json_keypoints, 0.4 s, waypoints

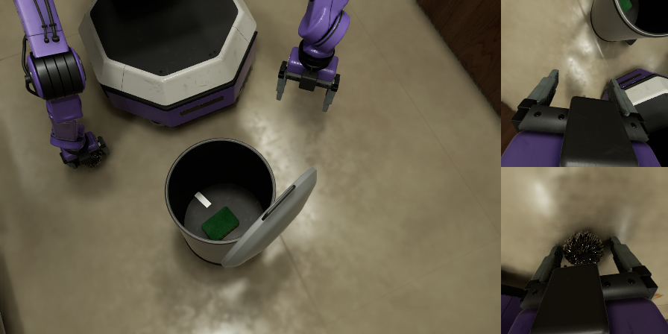R 223 -367 21, -11 -1 -99, 4 -100 0, 94. L 485 171 422, 14 -11 -98, -64 -77 0, 94. Camera 862 -158 1278, -30 17 -94, 42 91 3
{"right": {"points": [236.0, -366.2, 139.9, 221.2, -310.0, 20.5, 225.3, -424.0, 20.8]}, "left": {"points": [469.1, 184.8, 540.0, 448.8, 127.4, 421.9, 521.9, 215.0, 421.9]}}

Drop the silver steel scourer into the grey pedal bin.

{"right": {"points": [236.2, -366.5, 140.2, 222.3, -327.6, 20.7, 225.1, -407.2, 21.0]}, "left": {"points": [469.0, 184.7, 540.0, 448.8, 127.3, 421.9, 521.8, 214.9, 421.8]}}
